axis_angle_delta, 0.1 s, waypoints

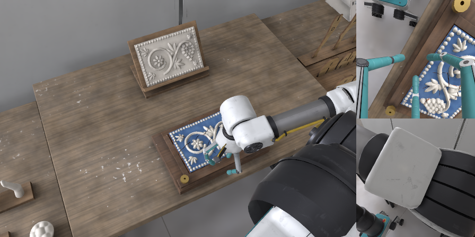R 263 -308 66, 0 0 -100, 96 -28 0, 54, tips 0 -33 199, 29 17 199, -29 17 199. Base. Camera 51 97 997, 40 -37 -84, -68 -73 0

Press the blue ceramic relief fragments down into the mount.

position: 0.0 0.0 -0.6; gripper: 5.3; thumb: 0.0 0.0 0.0; index: 0.0 0.0 0.0; middle: 0.0 0.0 -0.1
base: 0.0 0.0 0.0
